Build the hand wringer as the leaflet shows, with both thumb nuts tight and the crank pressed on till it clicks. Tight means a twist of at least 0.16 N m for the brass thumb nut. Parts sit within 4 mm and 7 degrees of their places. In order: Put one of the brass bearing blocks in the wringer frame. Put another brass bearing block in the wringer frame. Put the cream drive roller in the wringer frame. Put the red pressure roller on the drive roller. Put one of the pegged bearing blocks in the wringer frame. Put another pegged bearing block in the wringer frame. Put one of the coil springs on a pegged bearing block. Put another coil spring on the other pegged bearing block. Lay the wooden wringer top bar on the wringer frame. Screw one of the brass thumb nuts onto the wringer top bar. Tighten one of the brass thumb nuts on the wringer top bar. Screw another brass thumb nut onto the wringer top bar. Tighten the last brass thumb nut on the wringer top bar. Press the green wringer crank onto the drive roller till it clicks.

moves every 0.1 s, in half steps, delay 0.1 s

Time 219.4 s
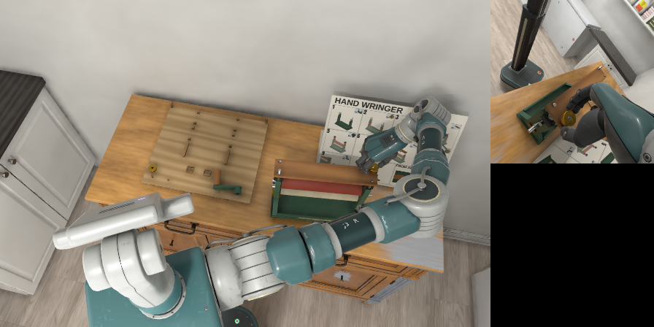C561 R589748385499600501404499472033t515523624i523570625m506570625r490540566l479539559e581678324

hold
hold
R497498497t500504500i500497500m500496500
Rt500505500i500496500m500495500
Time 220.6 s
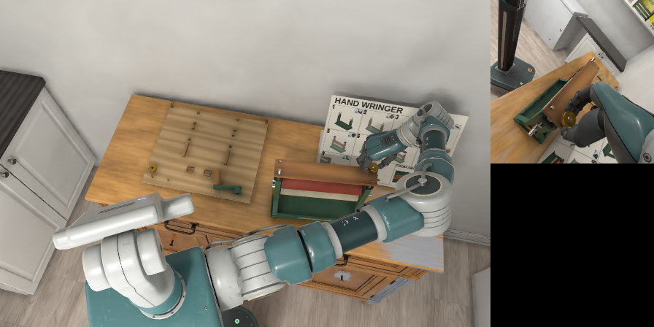C561 R588749386499600501400499507024t514524624i524563625m507562625r490540565l479539559e581664320

R497496495500620500500t504520495i499494498m499492497r500500497l501501497
R497496495500622500500i499493498r500500497l501501498
R497496495501622503500r500500497l501501498
R497496495502622501500t505518495m500491496r500500497l500500498
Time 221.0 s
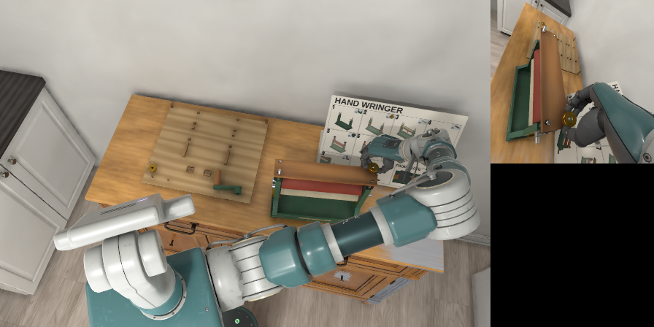C561 R589749386500600501437499578022t513526624i524563625m506562625r490540561l479540555e577646311

R495496494500620500500r500500497l500500498
R495496494500620500500
R495496496500620500500t505517496m500490496r500501498l500501498
R495496496500620500500e477474539
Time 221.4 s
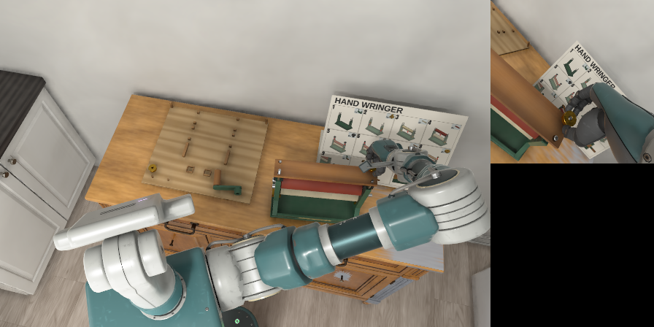C561 R589749386499600501514499599022t514527624i524564625m506563625r491540558l479540553e573637309

R495496496500620500500
R495496496500620500500i498491498m500489496r499501499l500501499e484500560
R495498496500620500500
R495498496500620500500e502540553
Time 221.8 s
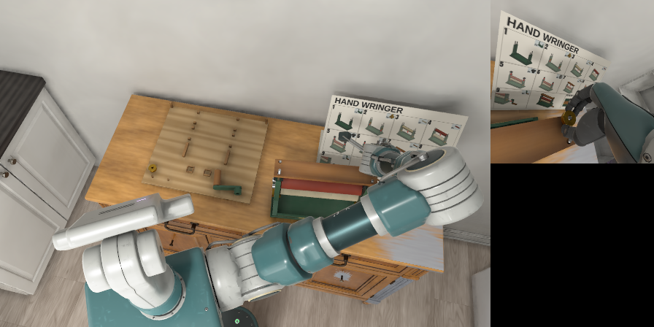C561 R589749386499600502582500557022t516527624i524564626m506562626r490541557l478542551e570636319

R494498498500620500500i499490497r500502499
R494498498497620501500
R494498498499620502500e521584540
R494498498499620502500
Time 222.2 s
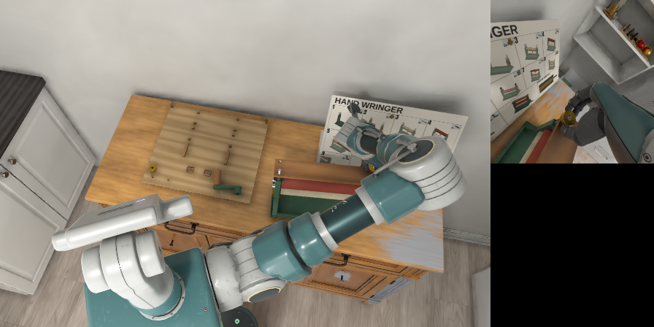C561 R589749386499600501598501478022t516526625i524564626m506562626r490543556l478542551e573649328

R494498498500620500500e509584538
R494498498499618502500t501517495i498491497
R494498498500584500500
hold
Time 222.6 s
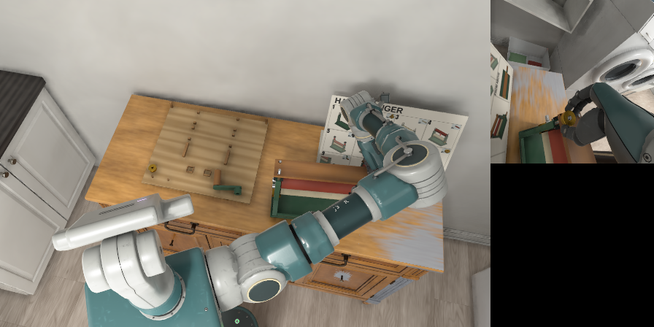C561 R589749386499600501552501415022t516526625i524564626m506562626r490543556l478542551e574662335

R497496497502508501500
hold
hold
Rt501510497i499494498m500494497
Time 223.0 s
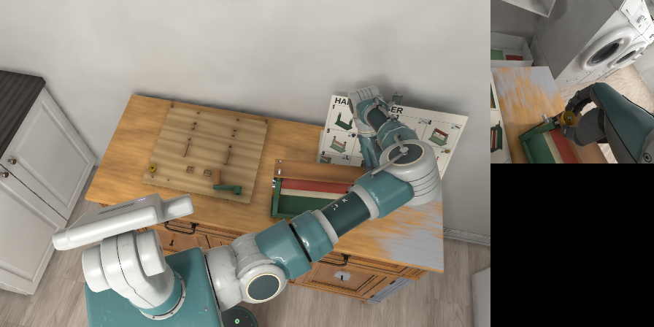C561 R589749386499600501545501411022t516526624i524564625m506562626r490543556l478542551e574662335

R497498497502500501500t500502500i500499500m500499500
Rt500499500i500501500m500501500
R499498497502492501500t500499500i500501500m500501500
R499498497500456500500t500498500i500502500m500502500e507494483
R499498497500414500500t500497500i500502500m500502500e510472468
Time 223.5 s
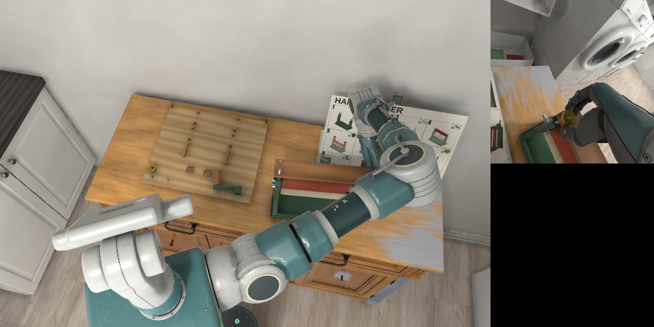C561 R589749386499600502548502412026t516524625i525566626m507564626r490543556l478542551e575662333

R499496497503390499500t500496500i499505500m500507499r500498502l500499502e503444463
R499496497503382499500t500499500m500507499r500499504l500499503
R499498496501382498500m500505499r500497504l501498506
R499498496501382498500t499502500i500500499m500501500r500499506l500499504e482422463
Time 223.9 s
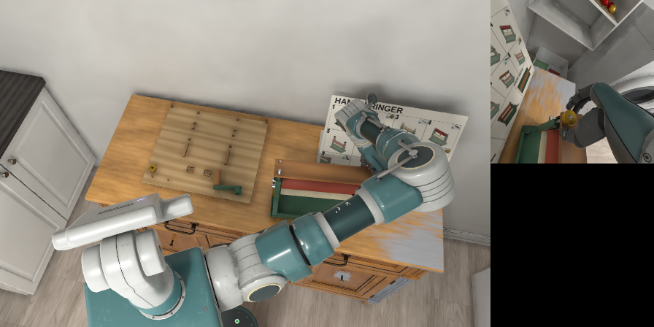C561 R589749386499600502595502470035t516522625i524571626m507572625r490542559l478541553e574648326

R501498498503382499500i500499500m500498500r500500504l500500503
R498498499502382501500r500500504l500500502
R498498499502382501500e491462460
R498498499503382499500r500500502
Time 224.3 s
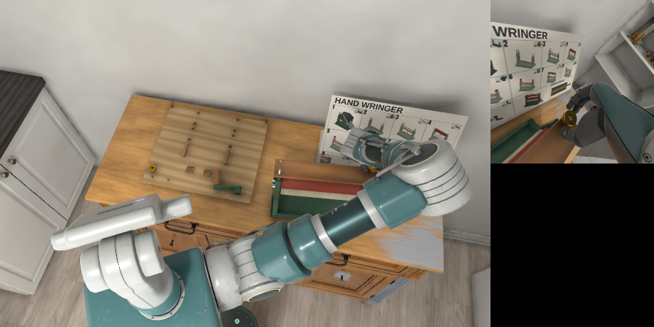C561 R589749386498600501587501549032t515523625i524570626m507571625r490540564l478540558e571636317

R499498497503382499500l500500501
R499498497503382499500r500500501
R499498497503382499500
R498498499503382499500l501499501
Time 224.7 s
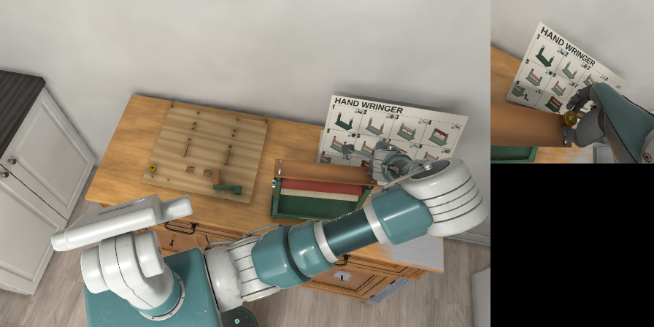C561 R588749386499600502524499597032t515523625i524570626m507570625r490540566l478540559e574638308

R499498502503382499500
R499500502500380500500
R499500504500380500500
R497498501501382498500
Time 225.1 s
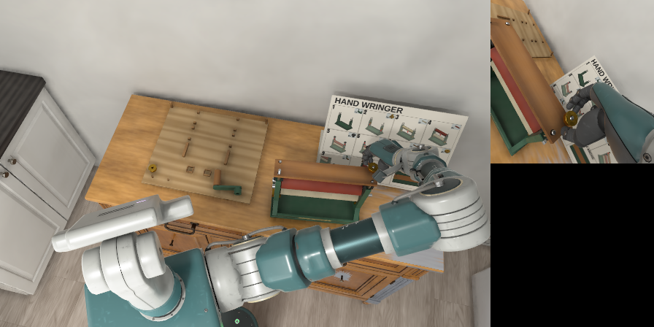C561 R588749385499600502444498583032t515523625i524570626m507570625r490540566l479539560e579649311

R497498501503382499500
R497498501503382499500
R497500501500384500500
R500500500499390497500
